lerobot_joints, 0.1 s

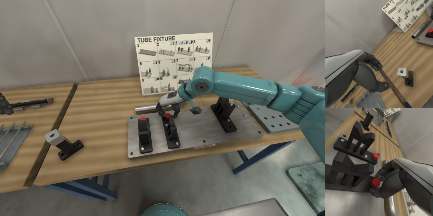R joints 78 43 -79 108 74 -56 1, 483 -96 912, 0 -2 -100, 46 89 -2, 33, tips 15 23 124, 21 71 125, 4 70 125. L joints 143 93 -108 131 88 -79 30, 396 360 1098, 0 0 -100, -98 17 0, 47, tips 15 -16 125, 24 -77 126, 6 -78 125. Torso joints 284. Base. Camera 154 -14 1337, 66 -11 -75, -17 -99 0
{"right_j1.pos": 78.3, "right_j2.pos": 43.4, "right_j3.pos": -78.5, "right_j4.pos": 108.5, "right_j5.pos": 74.3, "right_j6.pos": -56.4, "right_j7.pos": 0.7, "right_grip.pos": 34, "right_thumb_x.pos": 14.8, "right_thumb_y.pos": 22.7, "right_thumb_z.pos": 124.5, "right_index_x.pos": 21.2, "right_index_y.pos": 70.9, "right_index_z.pos": 125.2, "right_middle_x.pos": 3.6, "right_middle_y.pos": 70.5, "right_middle_z.pos": 125.1, "left_j1.pos": 143.1, "left_j2.pos": 93.3, "left_j3.pos": -108.1, "left_j4.pos": 131.3, "left_j5.pos": 87.8, "left_j6.pos": -79.0, "left_j7.pos": 29.9, "left_grip.pos": 49, "left_thumb_x.pos": 15.0, "left_thumb_y.pos": -15.9, "left_thumb_z.pos": 124.5, "left_index_x.pos": 23.8, "left_index_y.pos": -77.4, "left_index_z.pos": 125.7, "left_middle_x.pos": 6.2, "left_middle_y.pos": -77.6, "left_middle_z.pos": 125.1, "t1.pos": 284.4, "forward.pos": 0.0, "left.pos": 0.0, "turn_left.pos": 0.0}

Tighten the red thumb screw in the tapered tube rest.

{"right_j1.pos": 78.9, "right_j2.pos": 39.4, "right_j3.pos": -76.7, "right_j4.pos": 96.7, "right_j5.pos": 95.6, "right_j6.pos": -61.8, "right_j7.pos": -36.4, "right_grip.pos": 34, "right_thumb_x.pos": 14.8, "right_thumb_y.pos": 22.6, "right_thumb_z.pos": 123.8, "right_index_x.pos": 21.1, "right_index_y.pos": 71.1, "right_index_z.pos": 125.2, "right_middle_x.pos": 3.6, "right_middle_y.pos": 71.0, "right_middle_z.pos": 125.2, "left_j1.pos": 143.1, "left_j2.pos": 93.3, "left_j3.pos": -108.1, "left_j4.pos": 131.3, "left_j5.pos": 87.8, "left_j6.pos": -79.0, "left_j7.pos": 29.9, "left_grip.pos": 49, "left_thumb_x.pos": 15.2, "left_thumb_y.pos": -15.1, "left_thumb_z.pos": 124.5, "left_index_x.pos": 23.8, "left_index_y.pos": -77.4, "left_index_z.pos": 125.7, "left_middle_x.pos": 6.2, "left_middle_y.pos": -77.7, "left_middle_z.pos": 125.1, "t1.pos": 284.3, "forward.pos": -0.1, "left.pos": -0.1, "turn_left.pos": 0.0}
